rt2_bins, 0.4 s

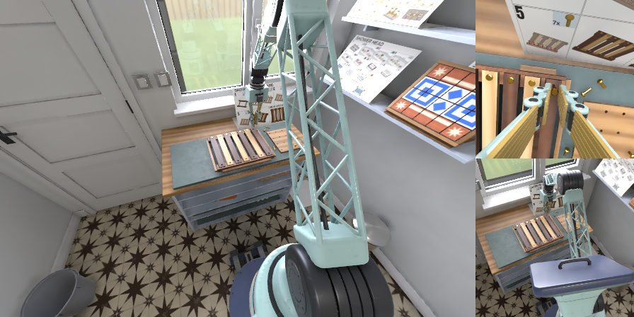R 905 -218 114, -1 -1 -100, 0 -100 1, 14. Camera 55 185 749, 64 -21 -74, -32 -95 0

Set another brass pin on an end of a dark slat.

0 131 131 126 128 128 128 255
